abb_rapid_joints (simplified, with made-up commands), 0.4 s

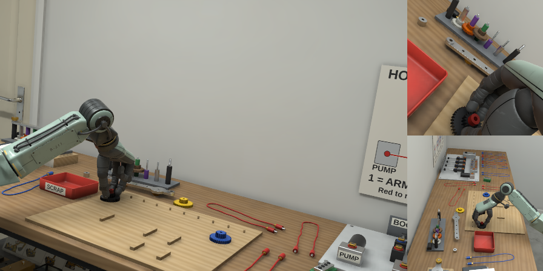R joints 30 15 107 22 -91 -31, 590 -194 35, 0 0 -100, 99 12 0, 22, tips 20 37 148, 30 79 149, 8 76 150, -14 50 68. Torso joints 641. Base. Camera -389 -1023 439, 86 48 -17, 50 -86 12
MoveAbsJ [30.3,15.2,107.3,21.5,-91.2,-30.9], v10, fine, tool0;
g_MoveTo 21.9;
Set_thumb [20.3,36.6,147.9];
Set_index [30.3,79.3,149.4];
Set_middle [8.0,75.9,149.7];
Set_ring [-13.5,50.3,67.9];
Set_torso [641.5];
Set_base [0.0,0.0,0.0];

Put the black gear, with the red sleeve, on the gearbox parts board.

MoveAbsJ [30.3,15.7,108.2,21.6,-92.4,-30.4], v30, fine, tool0;
g_MoveTo 31.2;
Set_thumb [19.4,31.1,149.0];
Set_index [30.3,82.0,149.5];
Set_middle [8.1,80.5,149.5];
Set_ring [-13.5,48.4,78.9];
